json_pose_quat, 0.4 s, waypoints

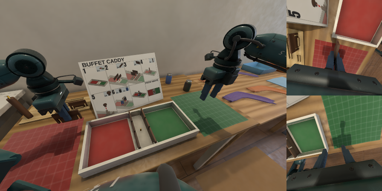R 476 -187 173, 0 0 -100, 50 -87 0, 45. L 298 355 123, 0 0 -100, -87 -50 0, 5. Base. Camera 114 17 415, 78 16 -61, 20 -98 0
{"right": {"position": [0.476, -0.187, 0.173], "rotation": [0.001, -0.966, -0.260, 0.000], "gripper": 0.045}, "left": {"position": [0.298, 0.355, 0.123], "rotation": [0.000, -0.866, 0.501, 0.001], "gripper": 0.005}, "base": [0.000, 0.000, 0.000]}

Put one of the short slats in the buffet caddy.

{"right": {"rotation": [0.001, -0.966, -0.259, 0.000]}, "left": {"position": [0.337, 0.206, 0.123], "rotation": [-0.002, -0.865, 0.501, 0.000], "gripper": 0.000}}
